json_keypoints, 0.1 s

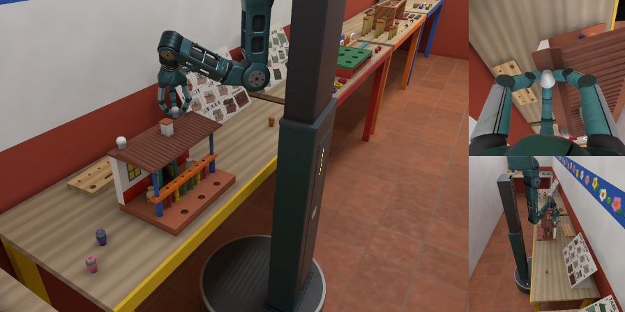R 309 93 238, 0 0 -100, -65 76 0, 23, tips 0 -19 152, 18 10 152, -17 10 152. Base. Camera -396 1035 774, 39 -76 -53, -89 -46 0
{"arm": {"points": [308.6, 93.4, 358.0, 322.7, 76.7, 238.1, 294.8, 109.3, 237.9], "thumb": [0.0, -19.5, 152.0], "index": [17.9, 10.3, 152.0], "middle": [-16.6, 9.6, 152.3]}, "base": [0.0, 0.0, 0.000]}

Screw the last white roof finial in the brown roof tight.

{"arm": {"points": [308.1, 94.2, 357.9, 317.4, 82.9, 237.9, 299.1, 104.7, 237.8], "thumb": [0.0, -11.2, 148.5], "index": [6.9, 3.9, 146.5], "middle": [-5.4, 3.0, 146.4]}, "base": [-0.1, 0.0, 0.000]}
